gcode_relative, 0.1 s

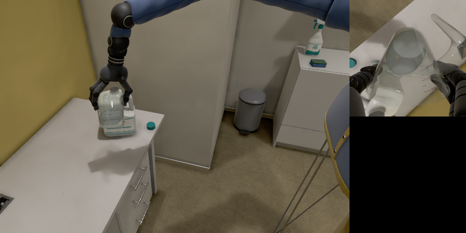R 970 -125 290, 19 21 -96, 64 72 28, 103, tips 0 -64 176, 15 62 178, -15 61 178. Camera 462 630 923, 22 -74 -63, -96 -29 0

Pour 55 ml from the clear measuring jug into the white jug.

G91 G1 X3.6 Y-10.2 Z4.2 A2.5 B0.9 C-0.1 S88.7
